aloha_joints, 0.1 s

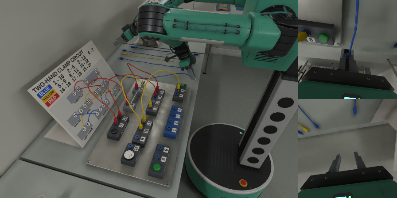R joints 87 17 -100 86 33 -65 -94, 773 -5 195, 80 4 -59, -5 100 0, 44. L joints 97 16 -124 116 113 -57 81, 329 31 71, -45 0 -89, -3 -100 2, 12. Torso joints 657. Base. Camera 281 974 684, 23 -73 -65, -95 -30 -1
[1.692, 0.278, -2.160, 2.028, 1.974, -1.002, 1.419, 0.11, 1.523, 0.294, -1.754, 1.508, 0.571, -1.131, -1.641, 0.40, 0.657, 0.000, 0.000, 0.000]

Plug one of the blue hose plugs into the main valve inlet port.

[1.769, 0.243, -2.193, 2.119, 1.832, -0.927, 1.553, 0.00, 1.465, 0.243, -1.776, 1.467, 0.500, -1.132, -1.580, 0.40, 0.658, 0.000, 0.000, 0.000]
